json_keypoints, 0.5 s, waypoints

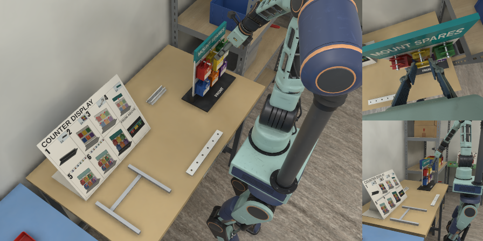R 388 -290 1074, 47 -1 -88, -2 -100 0, 39. Base. Camera -73 748 2018, 34 -52 -79, -84 -55 0
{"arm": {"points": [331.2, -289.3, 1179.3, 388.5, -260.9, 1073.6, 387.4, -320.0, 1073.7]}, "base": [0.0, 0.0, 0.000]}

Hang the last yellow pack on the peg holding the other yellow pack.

{"arm": {"points": [344.0, -289.4, 1177.2, 401.8, -265.0, 1071.7, 400.9, -316.5, 1071.9]}, "base": [0.0, 0.3, 0.000]}
